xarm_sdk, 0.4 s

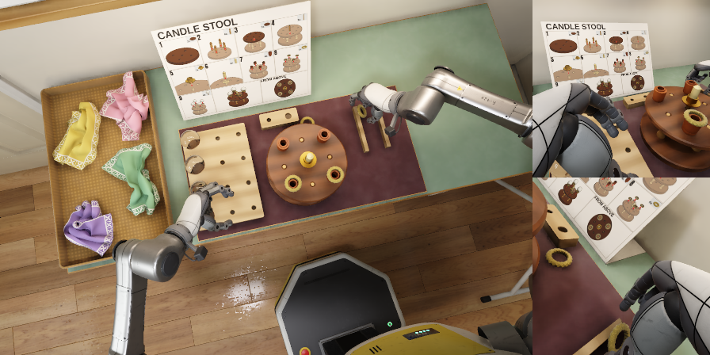R 708 -182 58, -2 8 -100, 92 38 1, 37, tips 13 14 134, 16 87 136, 7 47 80, -11 44 71. L 529 283 192, -13 -60 -79, -98 20 0, 55, tips 13 -15 134, 26 -86 135, 7 -86 136, -11 -43 71. Base. Camera 423 217 1087, 17 -6 -98, -30 -95 0
right.set_servo_cartesian([708.0, -182.4, 57.8, 179.2, -4.6, 112.5])
right.set_gripper_position(305)
right.move_thumb(12.6, 14.0, 134.2)
right.move_index(16.2, 87.4, 135.8)
right.move_middle(6.9, 47.4, 79.8)
right.move_ring(-10.8, 43.7, 71.2)
left.set_servo_cartesian([529.4, 282.9, 192.0, 179.9, -38.0, -101.6])
left.set_gripper_position(455)
left.move_thumb(12.7, -14.7, 134.1)
left.move_index(25.8, -86.4, 135.1)
left.move_middle(7.2, -86.2, 135.6)
left.move_ring(-10.7, -43.3, 71.0)
base.move(0.0, 0.0, 0.0)

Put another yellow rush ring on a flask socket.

right.set_servo_cartesian([713.8, -196.7, 57.8, 178.6, -13.2, 100.9])
right.set_gripper_position(304)
right.move_thumb(12.6, 14.1, 134.3)
right.move_index(15.6, 87.8, 136.6)
right.move_middle(6.9, 47.4, 79.3)
right.move_ring(-10.8, 43.7, 70.4)
left.set_servo_cartesian([529.6, 282.7, 192.0, 179.9, -38.0, -101.6])
left.set_gripper_position(454)
left.move_thumb(12.1, -14.6, 134.0)
left.move_index(25.8, -85.7, 135.1)
left.move_middle(7.2, -85.8, 135.5)
left.move_ring(-10.7, -44.1, 70.6)
